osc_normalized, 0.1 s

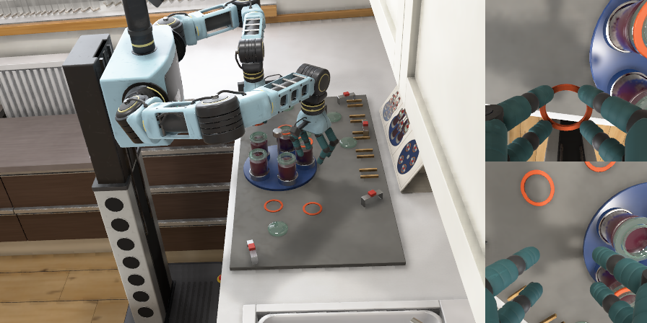R 495 -156 136, 0 1 -100, -80 60 0, 45, tips 19 -31 131, 19 31 131, -19 31 131, -19 -31 131. L 334 78 108, 0 1 -100, 14 -99 -1, 20, tips 19 18 131, 19 -19 131, -19 -21 131, -19 21 131. Base. Camera 456 -1433 1064, -10 80 -59, 99 5 -9

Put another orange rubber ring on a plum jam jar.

[0.004, -0.110, -0.079, 0.000, -0.001, 0.072, 0.19, 0.000, 0.000, 0.000, 0.000, 0.000, 0.000, 0.000, 0.000, 0.000, 0.000, 0.000, 0.000, 0.007, -0.111, 0.064, 0.000, 0.000, 0.000, 0.90, 0.000, 0.000, 0.000, 0.000, 0.000, 0.000, 0.000, 0.000, 0.000, 0.000, 0.000, 0.000, 0.000, 0.000, 0.000]
